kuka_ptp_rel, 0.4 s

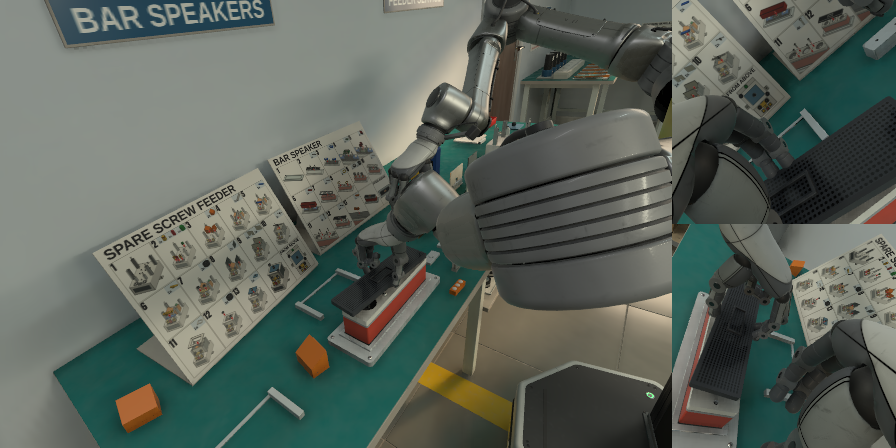R joints 105 44 -109 121 52 -32 69, 565 52 180, 0 0 -100, 58 81 0, 34, tips 14 26 134, 26 75 136, 7 75 135, -11 43 72. L joints 81 74 -106 131 28 -47 85, 579 223 106, 2 1 -100, -95 31 -2, 52, tips 13 -17 134, 26 -85 136, 7 -86 136, -11 -44 67. Torso joints 649. Base. Camera 354 772 565, 44 -75 -49, -89 -45 -11

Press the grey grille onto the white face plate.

R: GRIP(33.9)
L: PTP_REL {A1 -0.24, A2 -0.39, A3 0.31, A4 0.43, A5 -0.17, A6 -1.44, A7 1.45}
L: GRIP(36.8)
